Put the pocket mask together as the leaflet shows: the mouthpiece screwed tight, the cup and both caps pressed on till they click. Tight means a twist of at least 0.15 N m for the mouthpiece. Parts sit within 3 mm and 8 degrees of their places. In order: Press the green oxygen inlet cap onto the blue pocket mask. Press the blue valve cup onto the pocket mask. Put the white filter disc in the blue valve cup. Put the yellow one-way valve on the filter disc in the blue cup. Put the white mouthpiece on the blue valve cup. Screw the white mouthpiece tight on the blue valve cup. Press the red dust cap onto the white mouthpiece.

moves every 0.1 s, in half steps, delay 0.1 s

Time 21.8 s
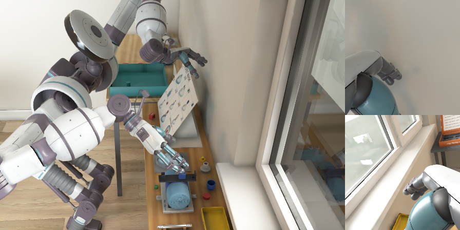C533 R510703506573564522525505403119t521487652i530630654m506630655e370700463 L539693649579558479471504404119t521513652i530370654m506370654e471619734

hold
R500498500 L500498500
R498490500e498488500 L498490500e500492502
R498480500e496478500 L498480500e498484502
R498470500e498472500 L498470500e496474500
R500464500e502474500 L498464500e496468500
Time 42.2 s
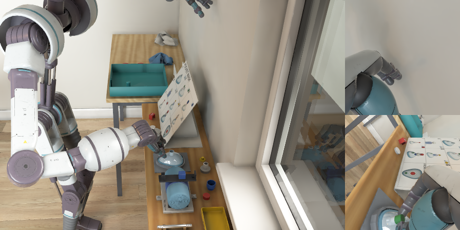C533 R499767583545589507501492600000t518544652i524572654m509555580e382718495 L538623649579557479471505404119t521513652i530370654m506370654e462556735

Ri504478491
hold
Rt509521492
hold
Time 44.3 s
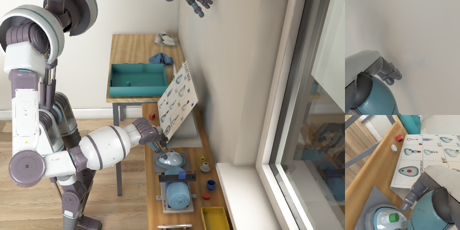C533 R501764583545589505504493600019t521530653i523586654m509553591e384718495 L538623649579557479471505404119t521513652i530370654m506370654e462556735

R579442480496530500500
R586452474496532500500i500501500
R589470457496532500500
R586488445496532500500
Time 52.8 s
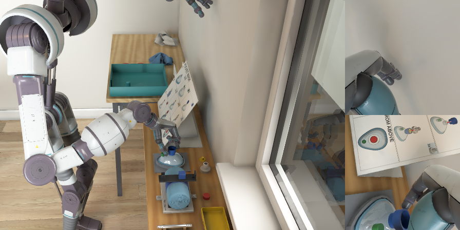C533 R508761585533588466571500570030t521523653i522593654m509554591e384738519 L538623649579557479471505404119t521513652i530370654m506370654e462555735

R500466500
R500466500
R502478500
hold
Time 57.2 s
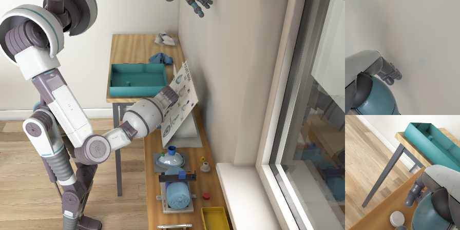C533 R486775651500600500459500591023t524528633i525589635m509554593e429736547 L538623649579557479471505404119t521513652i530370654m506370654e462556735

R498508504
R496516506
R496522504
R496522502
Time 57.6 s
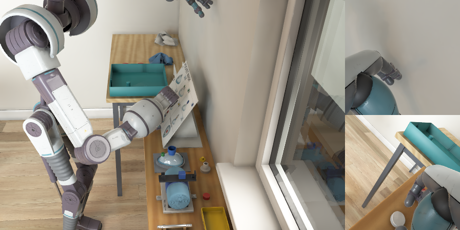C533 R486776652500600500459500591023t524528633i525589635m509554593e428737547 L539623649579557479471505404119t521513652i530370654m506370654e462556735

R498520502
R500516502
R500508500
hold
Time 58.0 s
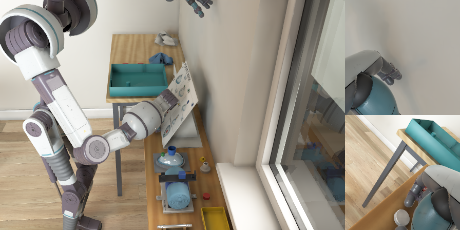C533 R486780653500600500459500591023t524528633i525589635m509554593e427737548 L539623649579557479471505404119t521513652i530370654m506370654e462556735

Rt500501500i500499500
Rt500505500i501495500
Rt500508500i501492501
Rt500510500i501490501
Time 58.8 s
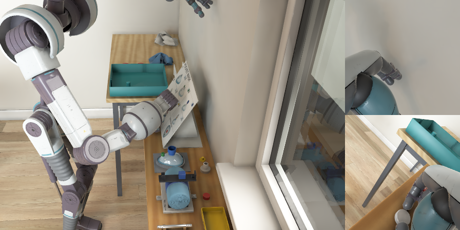C533 R486781652500600500459500591014t524534633i526582634m509554592e427737548 L539623649579557479471505404119t521513652i530370654m506370654e462556735

Rt500499500i500501501m500500502
Rt500501500i500500501
Rt500503500i500498500m500501500
Rt501505499i501495499m500500496
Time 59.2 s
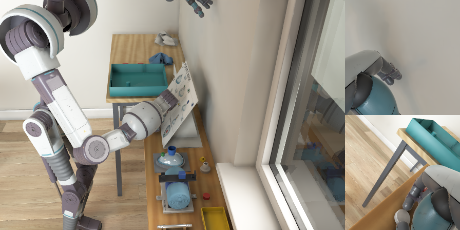C533 R486781652500600500459500591011t524535632i526580635m509554592e427737548 L539623649579557479471505404119t521513652i530370654m506370654e462556735

Ri501495498
Rt500505498m500500496
R500500500t500506498m500500496
R500494500m500500496
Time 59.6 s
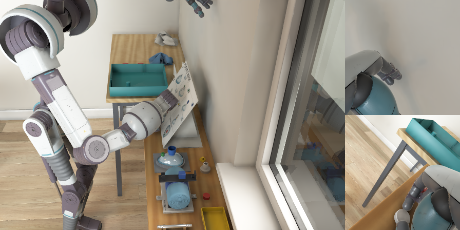C533 R486781652500600500459500591010t525536633i526580635m509554587e427737548 L539623649579557479471505404119t521513652i530370654m506370654e462556735

R500486498m500500496
R501470492500506500500
R503458482500514500500m500500496
R507450457500524500500
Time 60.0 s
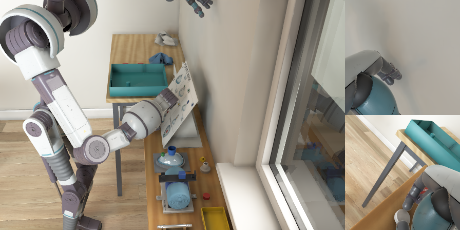C533 R486778652500600500460500592010t524536633i526580635m509554582e427737547 L539623649579557479471505404119t521513652i530370654m506370654e462556735

R511450433500530500500
R514454415500532500500m500502499
R515458405500532502500e457490433
R517462400500534502500
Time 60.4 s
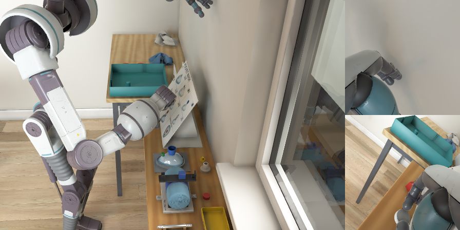C533 R488767639501600500479500598011t524536633i526580635m509555579e422735536 L539623649579557479471505404119t521513652i530370654m506370654e462556735

R517466400500534500500
R521466400500534500500
R523468402500534500500
R531474401500534500500
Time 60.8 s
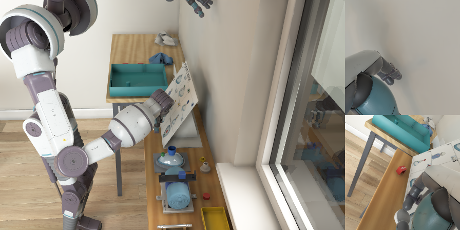C533 R491760621500600500501500600011t524536633i526580635m509556579e412732522 L539623649579557479471505404119t521513652i530370654m506370654e462556735

R539478405498534500500
R549486408498534500500
R558492413500534500500
R560500423500532500500e491494487
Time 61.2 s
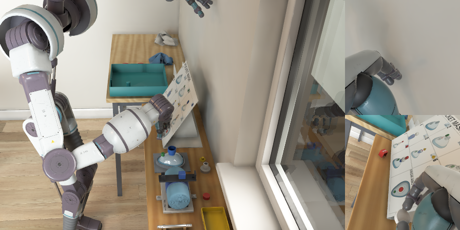C533 R499754598500600500529500596011t524536633i526580635m509556579e405727511 L538623649579557479471505404119t521513652i530370654m506370654e462556735

R556504438498528500500
R541508455498522500500
R528510470500514498500
R513510485500508498500
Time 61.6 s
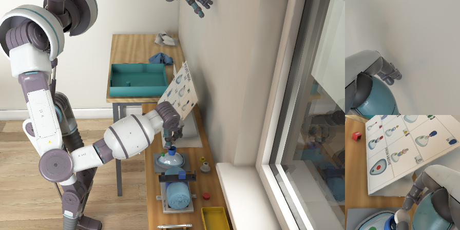C533 R510754584499600500548500588011t524536633i526580635m509556579e404726509 L539623649579557479471505404119t521513652i530370654m506370654e462556735

hold
hold
hold
R492506507
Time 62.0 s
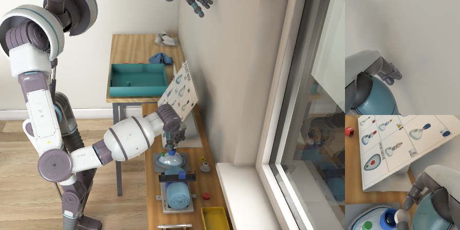C533 R512756582500600501551500586011t524536633i526580635m509556579e404726509 L538623649579557479471505404119t521513652i530370654m506370654e462556735

R487512511
R487514509
R492512505
R496512502
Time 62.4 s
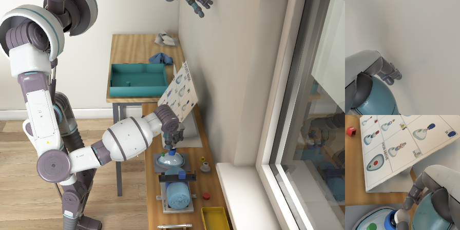C533 R510758584500600500551500586011t524536633i526580635m509556579e402727509 L539623649579557479471505404119t521513652i530370654m506370654e462556735

R498512502
R500510502
R500508500t501504498i501496499
Rt500501500i500499500
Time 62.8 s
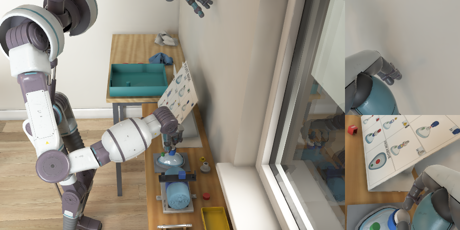C533 R510760584500600500551500586011t524536633i526580635m509556579e401727510 L539623649579557479471505404119t521513652i530370654m506370654e462556735

Rt500499500i500501500
hold
Rt500498500i500502500
Rt500496500i499505500m500499506
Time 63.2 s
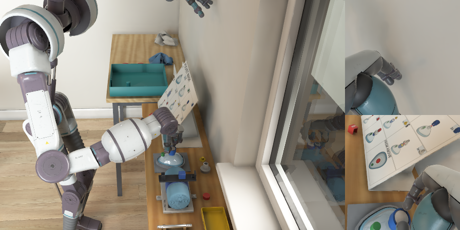C533 R509760584500600500551500586012t524536633i526580635m509556579e401728510 L539623649579557479471505404119t521513652i530370654m506370654e462556735

Rt500495500i499506500m500500507
Rt500496500m500500507
R500498500m500500507
R500492500m500499506
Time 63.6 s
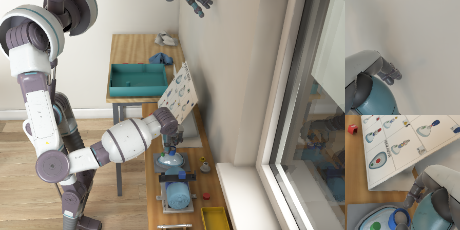C533 R509760584500600500551500586020t524531633i525586635m509556586e401728510 L539623649579557479471505404119t521513652i530370654m506370654e462556735

R502486500t500502500i500498500m500499505
R510478501498500496500t500503500
R520474505497500492500i500498499m500499500
R541484511495500488500t500499500i500499500m500500501
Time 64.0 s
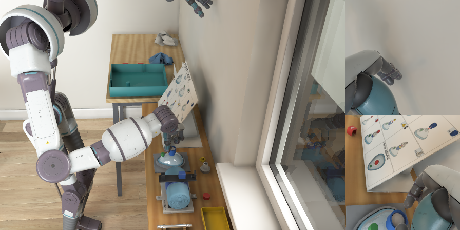C533 R510758584501600500551500586018t524532633i525585635m509554593e402727510 L539623649579557479471505404119t521513652i530370654m506370654e462556735

R561498514493500484500t500502500i500497500
R575516516493500481500t500500499i500498500m500501500
R581530516490500479500t500499500i500499500
R580542518490500477500t500499500
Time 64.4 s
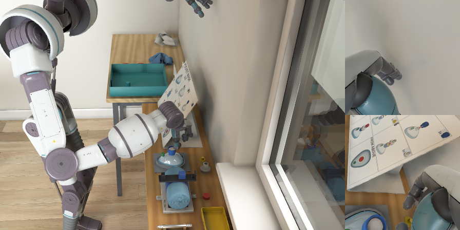C533 R522757586511599496551498586015t524533633i526583635m509554593e409727514 L538623649579557479471505404119t521513652i530370654m506370654e462556735

R575546516490500477500t500502500i500498500m500499499
R565546515492500479500t500501500i500499500m500499501
R557540514493500480500m500500501
R541536509495502484500t500502499i500498499m500500499
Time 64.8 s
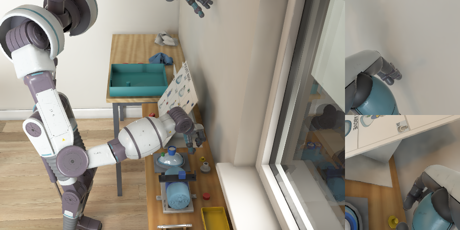C533 R539766590525596489550496586014t524534633i526581635m509554592e415730522 L539623649579557479471505404119t521513652i530370654m506370654e462556735

R527528506495500488500t500501500i500501500m500501500
R512518501497500492500t500501501i500501501m500500501
Ri500501501m500500501
R500502500
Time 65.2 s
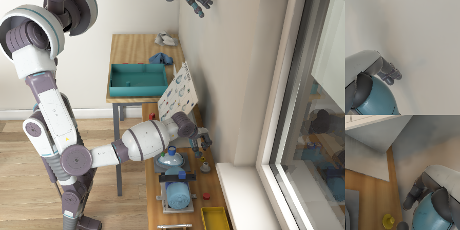C533 R546771591533593486550495586013t524535633i526582635m509555593e417732526 L539623649579557479471505404119t521513652i530370654m506370654e462556735

hold
hold
R500512500
R500522500
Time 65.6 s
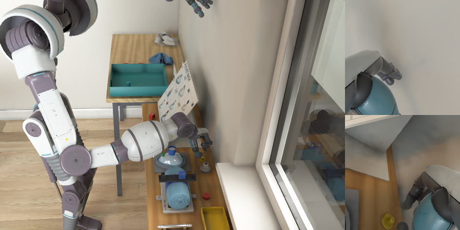C533 R546772591533593486550495586013t524535634i526582635m509554593e416733526 L538623649579557479471505404119t521513652i530370654m506370654e462556735

R500530500
R500530498
R500526498
R500520500
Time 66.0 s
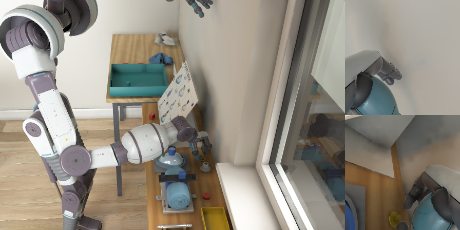C533 R546777591533593486550495586013t524535634i526582635m509554593e416734527 L539623649579557479471505404119t521513652i530370654m506370654e462556735

R500510500
hold
hold
Rt500503500i500496500
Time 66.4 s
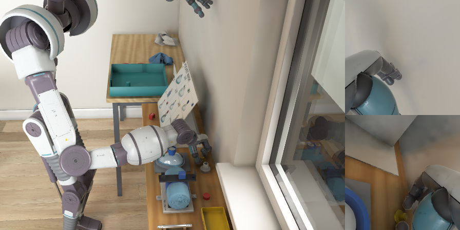C533 R546780590533593486550495586013t524535634i526582635m509554593e415734527 L539623649579557479471505404119t521513652i530370654m506370654e462556735

Rt500505500i501495500
Ri501495500
Ri501495500
Ri500495500
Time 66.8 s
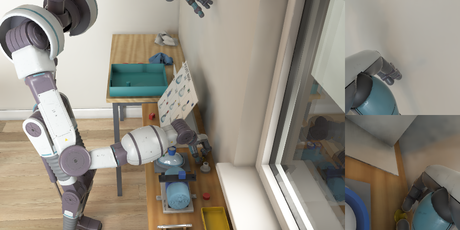C533 R546780590534593486550495586006t524539634i527577636m509554593e415734527 L539623649579557479471505404119t521513652i530370654m506370654e462556735

Rt500502500i500495500
Rt499503500i500495500
Rt500504500i501495500
Rt500501500i500498500
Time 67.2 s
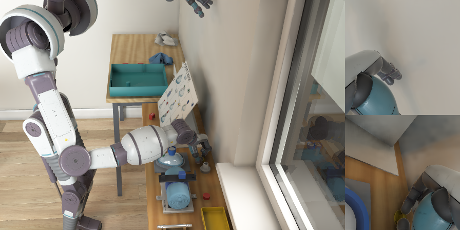C533 R546780590534593486551495586001t524541634i527571636m509554593e415734527 L539623649579557479471505404119t521513652i530370654m506370654e462556735

Rt500501498i500498498m500500499
Rt501504497i501497497m500500496
Rt501506497i501495497
R500496500t501505498i501496498m500500496
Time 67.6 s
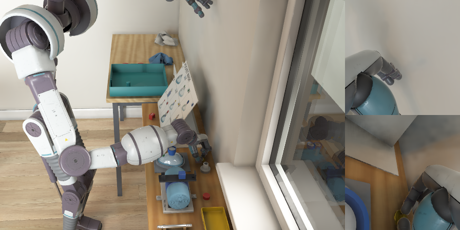C533 R546780590534593486551495586000t524542633i527569635m509555591e415734527 L539623649579557479471505404119t521513652i530370654m506370654e462556735

R500490500t501505498i501495498m500500496
R498478500m500500496
R494464498m500500496e498496496
R480450495m500500496
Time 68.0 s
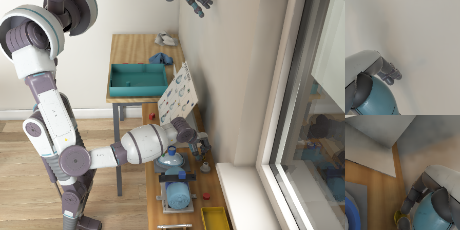C533 R546776590534593486550495586000t524542633i528569635m509555586e415734527 L539623649579557479471505404119t521513652i530370654m506370654e462556735

R461438493
R443436488m500500496
R431434485
R421438486
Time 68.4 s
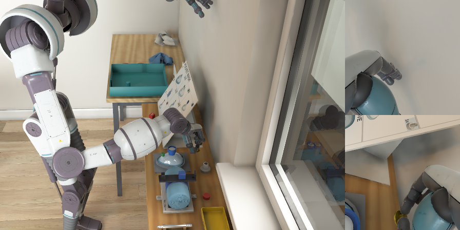C533 R537763589534593486551494586000t524542633i528569635m509555581e411732521 L539623649579557479471505404119t521513652i530370654m506370654e462556735

R415446484m500501498
R414460482
R419476484
R431494487
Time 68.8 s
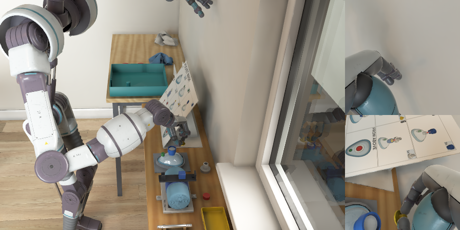C533 R519753585534593486550494586000t524542633i528569635m509556578e399729511 L539623649579557479471505404119t521513652i530370654m506370654e462556735

R453508489
R473514494
hold
R498502500
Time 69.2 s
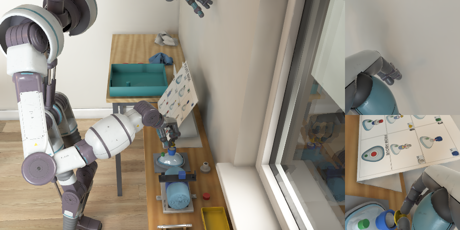C533 R510754584534593486550495586000t524542633i528569635m509556578e390728507 L538623649579557479471505404119t521513652i530370654m506370654e462556735

hold
hold
R500508502
R502516504500500498500
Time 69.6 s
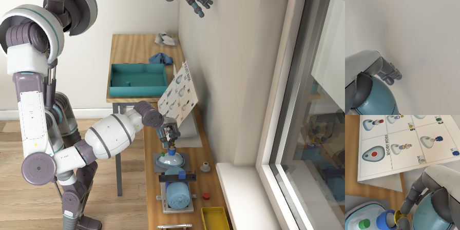C533 R510755584534593486550495586000t524542633i528569635m509556578e389728506 L539623649579557479471505404119t521513652i530370654m506370654e462556735

R502520504e491512511
R502516502
R500512502
R500510500500500498500
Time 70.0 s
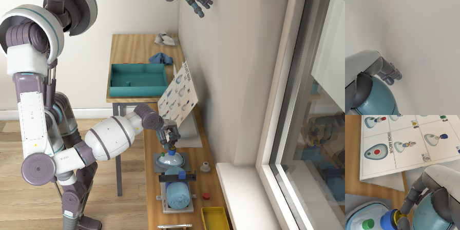C533 R510758584534593486550494586000t524542633i528569635m509556578e388729508 L539623649579557479471505404119t521513652i530370654m506370654e462556735

R500512500
R500510500t501504499i500496499
R500506500t500501500i500499500
Rt500499500i500500499
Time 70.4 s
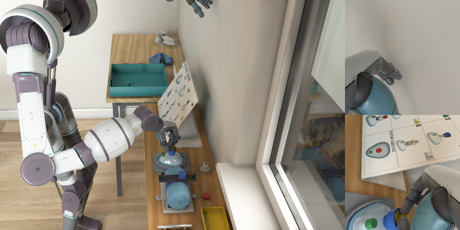C533 R510760584535593486550494586000t524542633i527569635m509556578e387730509 L538623649579557479471505404119t521513652i530370654m506370654e462556735

Ri500501500
Rt500499500i500501500
Rt500499500i500501500
Rt500497500i500504500
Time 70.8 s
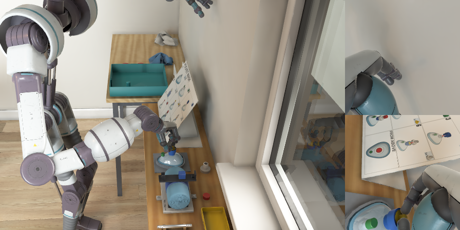C533 R510760584535593486550494586002t524541633i527570635m509556578e387730509 L539623649579557479471505404119t521513652i530370654m506370654e462556735

Rt500493501i499509500m500499504
Ri499510500m500499507
Rt500494500i498509500m500500507
R500498500i499504500m500500508
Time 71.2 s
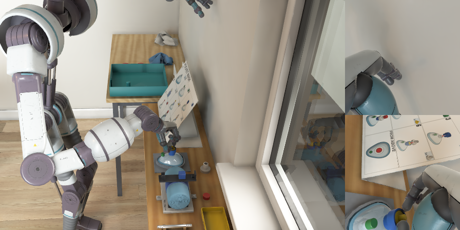C533 R510760584535593486550494586011t524536633i527579635m509555584e387730509 L539623649579557479471505404119t521513652i530370654m506370654e462556735

R500482500t501497501i500499501m500500507
R500462500t500500501i500497501m500500506
R502446500t500503500
R502448500t500504500
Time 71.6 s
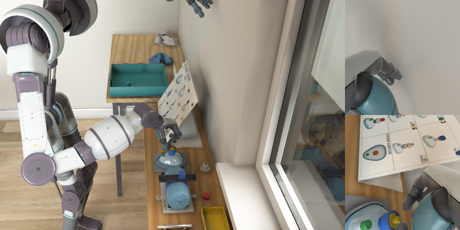C533 R510755584535592486550494586013t524533634i526580636m509555592e388729508 L539623649579557479471505404119t521513652i530370654m506370654e462556735

R500466500t500504500
R500488500
hold
hold
